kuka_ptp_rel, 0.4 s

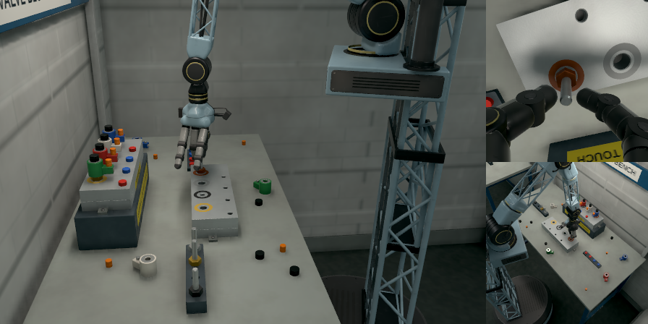R joints -16 49 -1 122 5 9 -80, 562 138 126, 0 0 -100, -1 100 0, 20, tips 0 -23 176, 30 125 157, 0 21 178, -30 122 159. Torso joints 767. Base. Camera 123 1445 684, 20 -90 -39, -97 -23 1

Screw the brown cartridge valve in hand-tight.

PTP_REL {A1 4.31, A2 0.05, A3 4.85, A4 0.18, A5 -23.59, A6 0.34, A7 -26.38}
